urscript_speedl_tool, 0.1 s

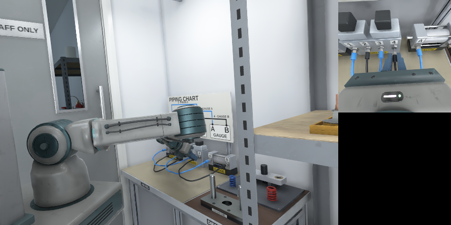R 99 325 1050, 62 66 42, 60 -6 -80, 13. Base. Camera 389, -1 8 100, 100 8 0

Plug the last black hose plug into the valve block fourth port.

speedl(in_tool([0.016, -0.001, 0.019, 0.00, 0.00, 0.00]), a=5)
rq_move(255)
set_base([0.000, 0.000, 0.00])
